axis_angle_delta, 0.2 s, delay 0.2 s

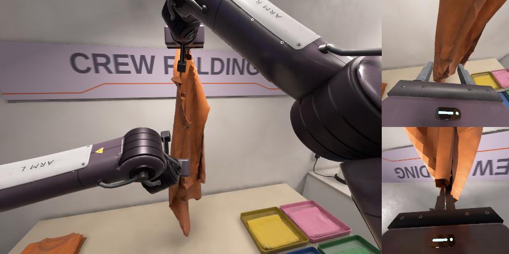R 694 -115 1046, 98 -19 0, 19 98 0, 3. L 595 -55 638, 88 -21 -42, -23 -97 0, 62. Base. Head -10 15. Camera 148 -33 898, 95 -17 -26, -17 -98 -1

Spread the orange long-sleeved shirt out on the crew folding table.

right position: 0.0 0.0 0.1; rotation: -0.02 -0.99 -0.17 0.2; gripper: 0.4
left position: 0.0 0.0 0.0; gripper: 6.2
base: 0.0 0.0 0.0
